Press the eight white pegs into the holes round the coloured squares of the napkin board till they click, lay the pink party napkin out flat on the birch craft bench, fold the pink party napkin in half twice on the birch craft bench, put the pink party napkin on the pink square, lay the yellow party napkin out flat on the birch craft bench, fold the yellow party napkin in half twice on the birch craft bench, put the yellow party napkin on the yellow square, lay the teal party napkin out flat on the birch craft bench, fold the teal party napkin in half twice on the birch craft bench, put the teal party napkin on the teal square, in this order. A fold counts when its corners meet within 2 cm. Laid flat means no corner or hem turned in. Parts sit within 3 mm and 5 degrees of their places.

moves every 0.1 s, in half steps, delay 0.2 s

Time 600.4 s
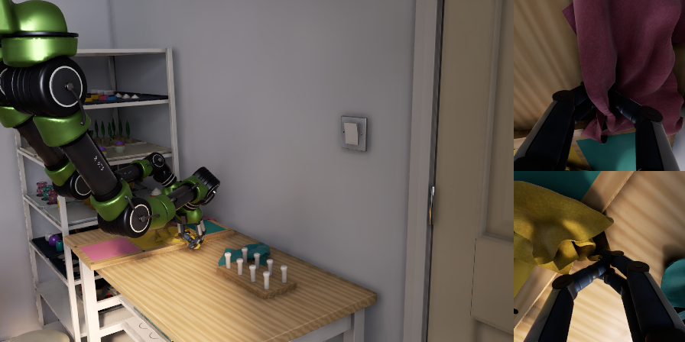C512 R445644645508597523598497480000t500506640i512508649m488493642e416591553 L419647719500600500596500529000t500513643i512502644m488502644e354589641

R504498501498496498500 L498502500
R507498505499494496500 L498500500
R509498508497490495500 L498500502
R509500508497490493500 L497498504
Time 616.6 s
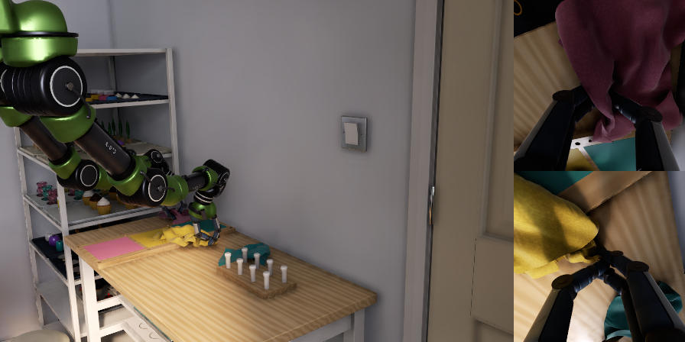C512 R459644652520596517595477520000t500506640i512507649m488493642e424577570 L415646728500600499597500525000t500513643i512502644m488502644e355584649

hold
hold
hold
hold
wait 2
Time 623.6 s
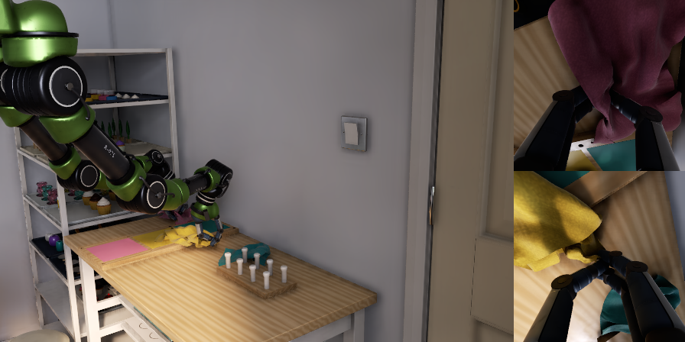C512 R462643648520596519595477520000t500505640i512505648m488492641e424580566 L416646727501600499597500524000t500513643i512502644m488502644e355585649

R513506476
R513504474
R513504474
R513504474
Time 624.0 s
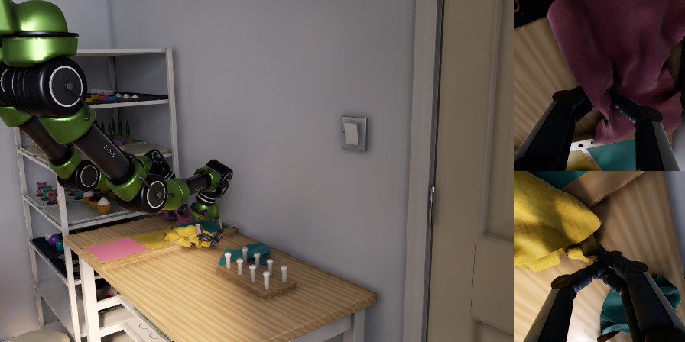C512 R462643648520596518595477520000t500505640i512505648m488492641e424580566 L416646727501600499597500524000t500513643i512502644m488502644e355585649

R516504473
hold
hold
R514504472
hold
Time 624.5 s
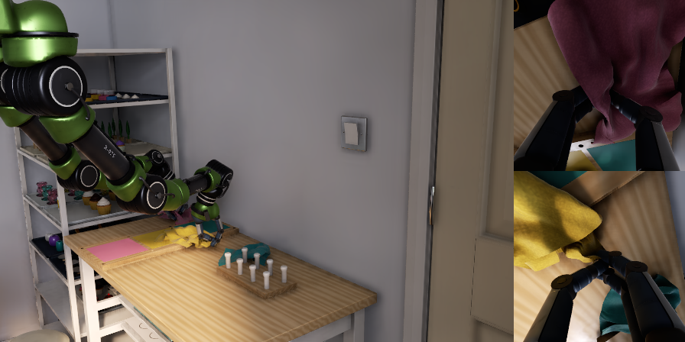C512 R462643648520596519595477520000t500505640i512505648m488492641e424580565 L416646727501600498597500524000t500513643i512502644m488502644e355585649

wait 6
R514504472
R514504470
hold
R516504471
R518504471
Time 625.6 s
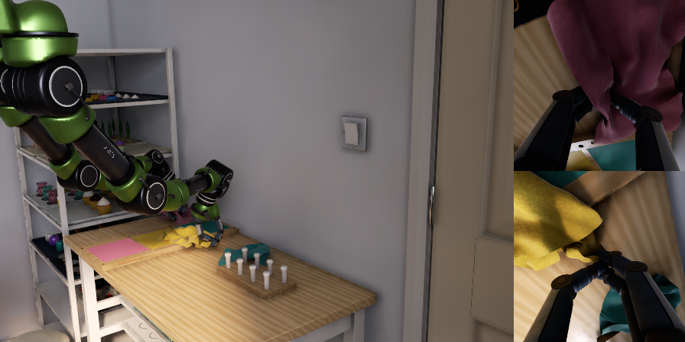C512 R462644647519596519595477520000t500505640i512505648m488492641e424580565 L416646727501600498597500524000t500513643i512502644m488502645e355585649

hold
hold
hold
hold
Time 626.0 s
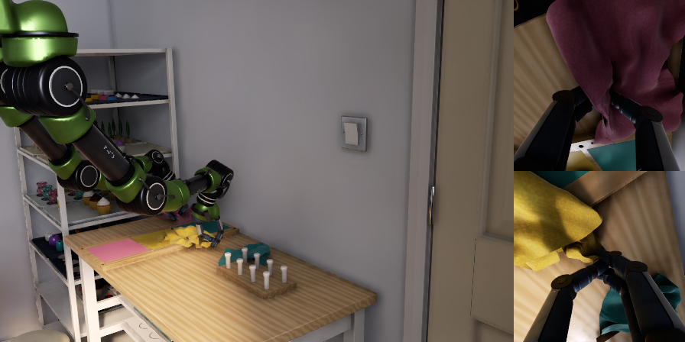C512 R462644647519596519595477520000t500505640i512505648m488492641e424581565 L417646727501600498597500524000t500513643i512502644m488502645e355585649

hold
hold
hold
hold
hold
hold
Ri500471482
R514504472m500486491
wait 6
R510504482
R506504489
R501504496
R496504501
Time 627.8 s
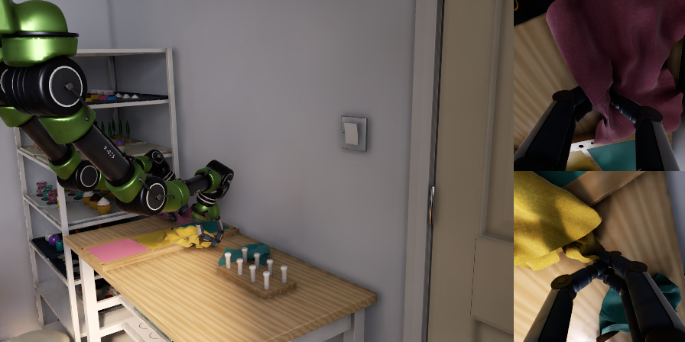C512 R462644647519596519595477520000t500505640i512504648m488492641e424581565 L417646727501600498597500524000t500513643i512502644m488502645e355585649

R493504505
R492504509
R494504511
R491502513
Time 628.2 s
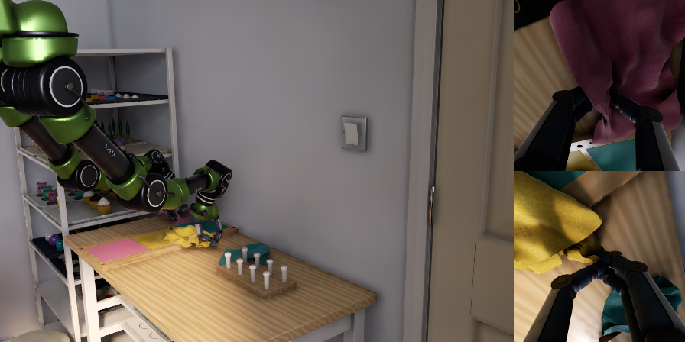C512 R461644649520596517595477519000t500505640i512504648m488492641e424579567 L416646727500600499597500524000t500513643i512502644m488502645e355585649

R491502515
R489500514
R492500509
R495500503
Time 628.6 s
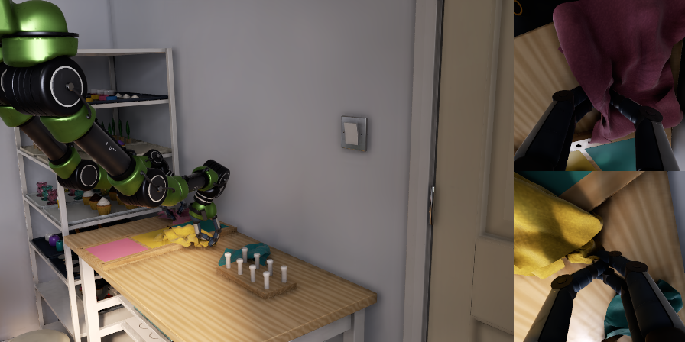C512 R460645652521596516595476519000t500505640i512504648m488492641e424576570 L415646728500600499597500525000t500513643i512502644m488502645e355584649

hold
hold
hold
hold
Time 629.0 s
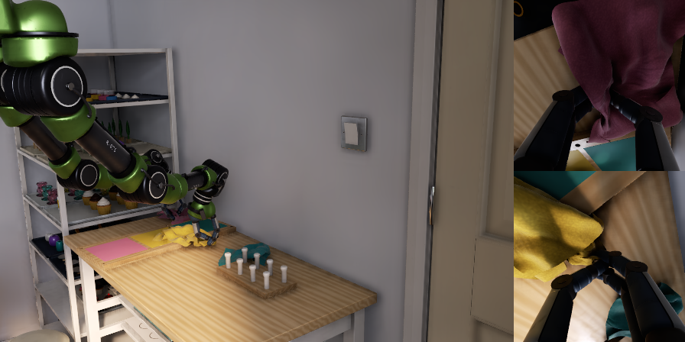C512 R459645653521597515595476518000t500505640i512504648m488492641e424575571 L415646729500600500597500525000t500513643i512502644m488502645e355584649

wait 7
Rt500520486i500472483m500487492
Rt500502497i500490493m500505501
Rt500468506i500523500m500537507
Rt500446506i500539500m500552506
Rt500442506i500549499m500550506
Rt500452501i500541497
Rt500470497i500518497m500519498
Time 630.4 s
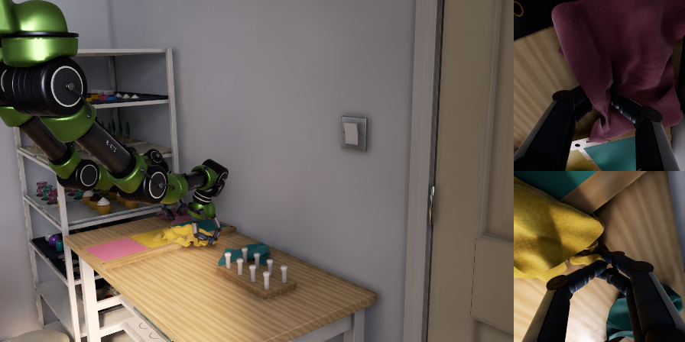C512 R459645653521597515595476518007t500489643i512516648m488509645e424575571 L415646729500600500597500525000t500513643i512502644m488502645e355584649

Rt500477497i500504499
Rt500481497
Rt500485498i500498501
Rt500488499
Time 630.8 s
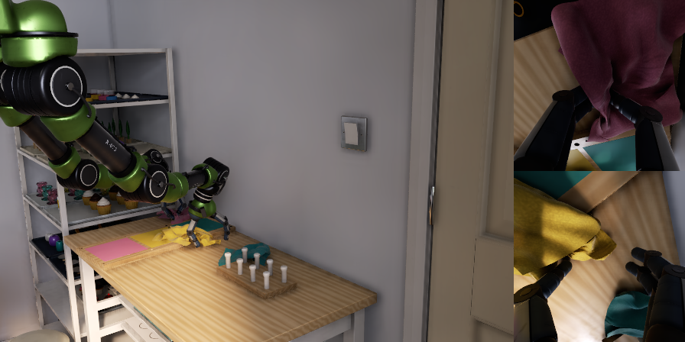C512 R459643654521597516596477518084t500449644i512553646m488548647e425574572 L415646729500600500597500525000t500513643i512502644m488502645e355584650

Rt500492500
Rt500494500
Rt500496501
R493510495500498498500t500497501
R491502494504496503500t500498501
R491492492507494505500t500499501
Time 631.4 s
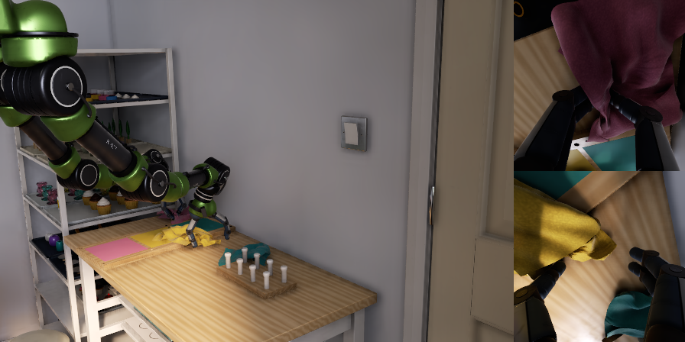C512 R459643654520597515596478518092t500442644i512551647m488550647e425574572 L415646729500600500597500525000t500513643i512502644m488502645e355584650

R490476490512492513500t500499501
R491460492513490515500t500502500
R489456494514488521500t500506500
R489460496512486523500t500506500
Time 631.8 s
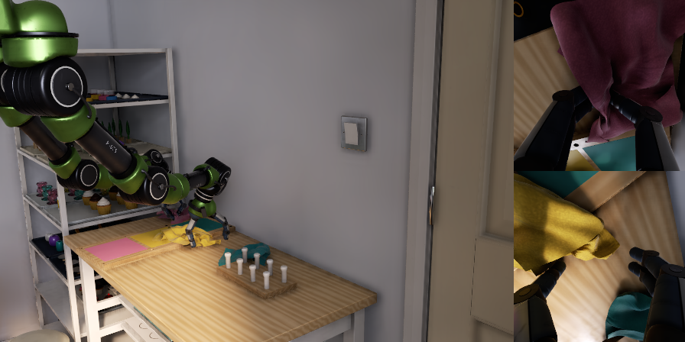C512 R458642653515597519596481520092t500441646i512551647m488550647e425576570 L415646729500600500597500525000t500513643i512502644m488502645e355584650

R486464497509486524500
R486468497509486524500
R486474497508488520500t500501500
R488482498505490515500
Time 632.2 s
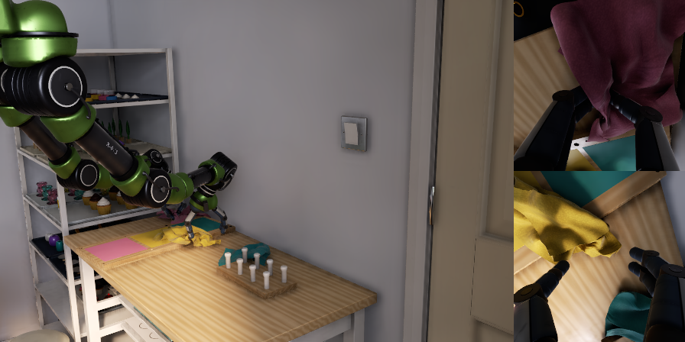C512 R456635653502597526596491526086t500447646i512551647m488550647e427576568 L415646729500600500597500525000t500513643i512502644m488502645e355584650

hold
R496494497501498504500
hold
R498498498
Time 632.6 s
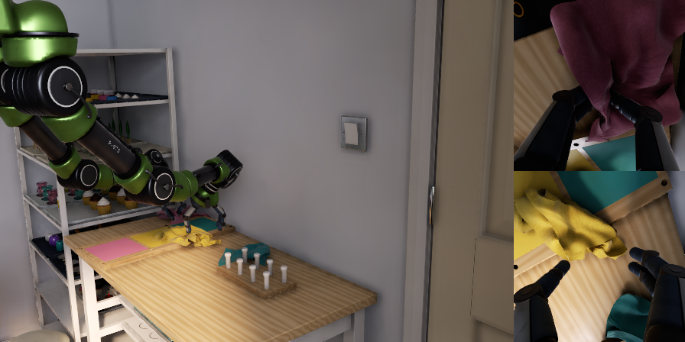C512 R454632653491595529595499532085t500448646i512551647m488550647e429575569 L415646729500600500597500525000t500513643i512502644m488502645e355584650

R498498498
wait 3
R499496494
R497496493
R497496493
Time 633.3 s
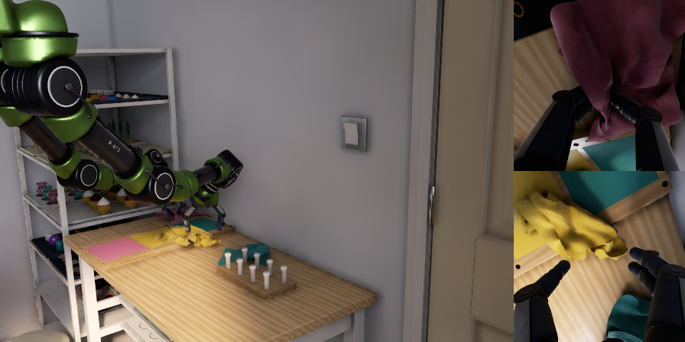C512 R453632653490595529595500532085t500448646i512551647m488550647e429575569 L415646729500600500597500525000t500513643i512502644m488502645e355584650

hold
hold
hold
hold
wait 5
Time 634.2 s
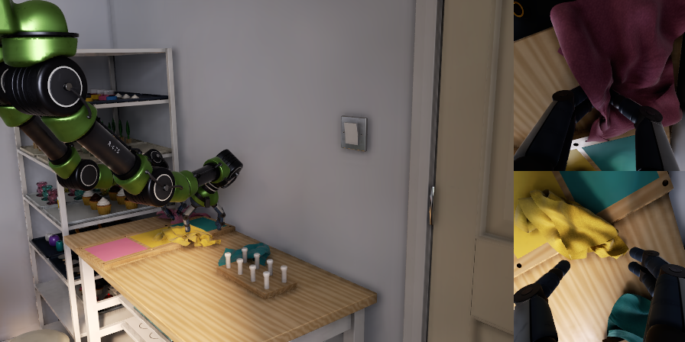C512 R453632652490595529595500532085t500448646i512551647m488550647e429576568 L415646729500600500597500525000t500513643i512502644m488502645e355584650

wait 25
R504508501m500499500
R507518505502502498500t500508500i500494500m500494500
R511530514505504497500t500503500i500497500m500498500
R513538519507506497500t500510500i500492500m500492500
R510542522507506497500t500499500i500501500m500501500
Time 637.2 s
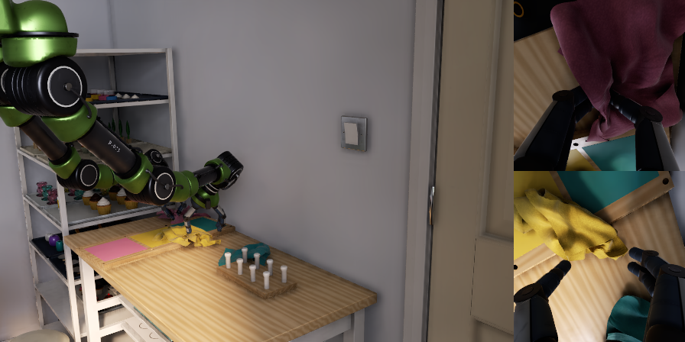C512 R454634653490595530595500531080t500451646i512548647m488548646e429575569 L415646729500600500597500525000t500513643i512502644m488502645e355584650

R506544520t500498500
R501538515i500503500
R498530510
R497518505
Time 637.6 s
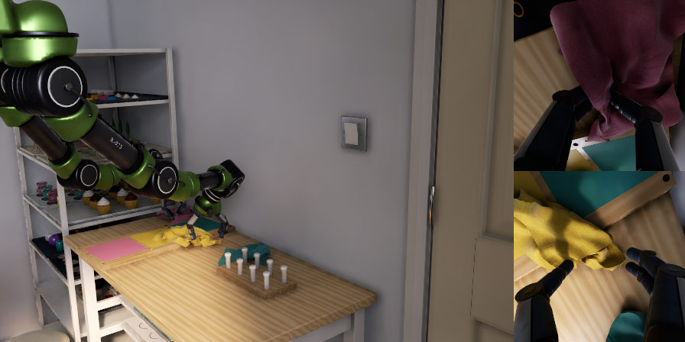C512 R456641657492594533596498529078t500452646i512547647m488547647e431572571 L415646729500600500597500525000t500513643i512502644m488502645e355584650

hold
hold
hold
hold
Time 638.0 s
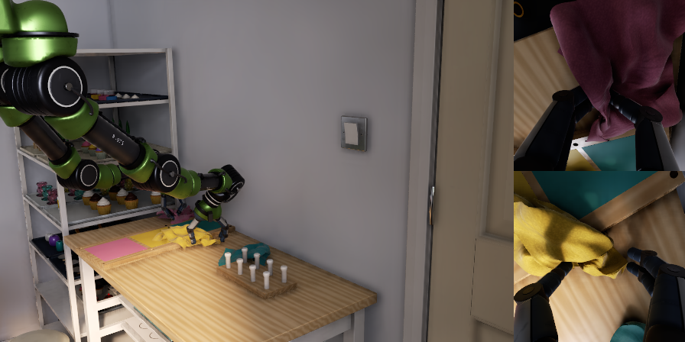C512 R456644658493594533596497529079t500451646i512548647m488548647e432568574 L415646729500600500597500525000t500513643i512502644m488502645e355584650

hold
hold
R499498496
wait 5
R498500498
R496502497
R496504497
R496504497
R498504498500502498500
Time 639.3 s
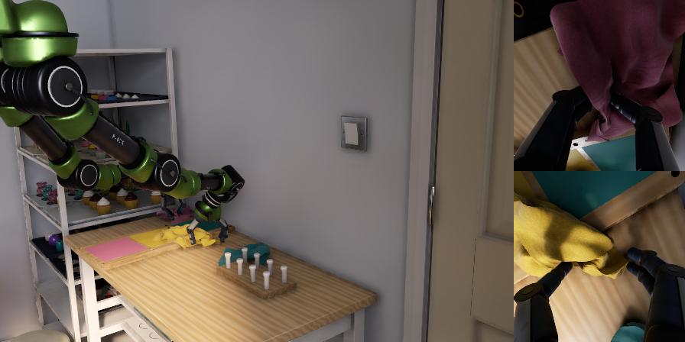C512 R455645658493594533596497529079t500451646i512548647m488548647e432568574 L415646729500600500597500525000t500513643i512502644m488502645e355584650

R496506497
R499498496500500500500 L500498498
L500498498
hold
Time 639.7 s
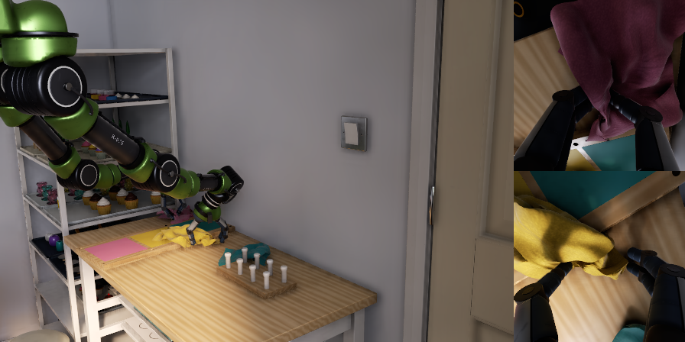C512 R455645659494594533596496528079t500451646i512548647m488548646e432568574 L415646729500600500597500525000t500513643i512502644m488502645e355584650

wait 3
Rm500501501
hold
hold
Ri500499500
Rt500504500i500495500m500496500
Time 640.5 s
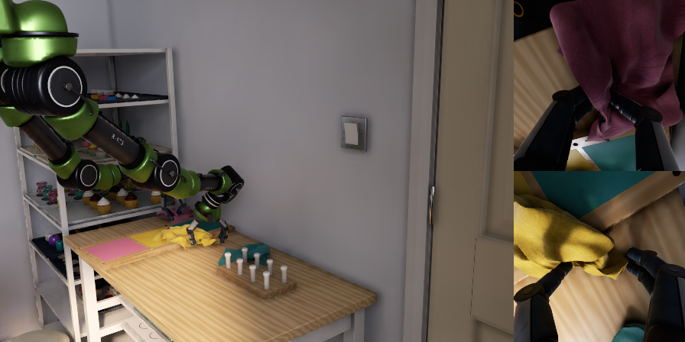C512 R455645659493594533596497528079t500451646i512548647m488548647e432568574 L415646729500600500597500525000t500513643i512502644m488502645e355584649

hold
Rt500505500i500495500
Rt500505500i500495500m500496500
Rt500505500i500495500m500496500
Rt500505500i500495500m500495500
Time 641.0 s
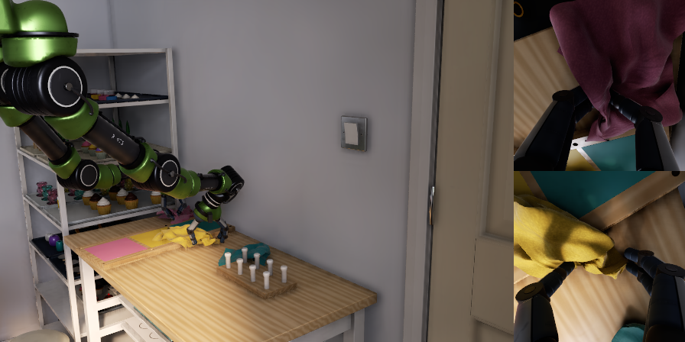C512 R456645659493594533596497528072t500455646i512543647m488547647e432568574 L415646729500600500597500525000t500513643i512502644m488502645e355584649

Rt500505500i500495500
Rt500505500i500495500m500495500
Rt500505500i500495500m500495500
Rt500505500i500495500
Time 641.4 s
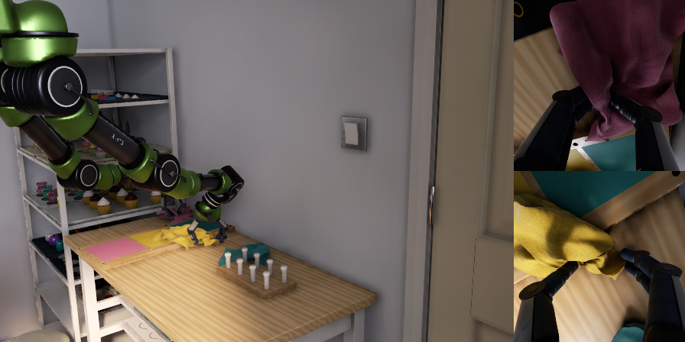C512 R455645659493594533596497528063t500461646i512537647m488545647e432568574 L415646729500600500597500525000t500513643i512502644m488502645e355584649

Rt500505500i500495500m500495500
Rt500505500i500495500m500495500
Rt500505500i500495500
Rt500506500i500495500m500495500
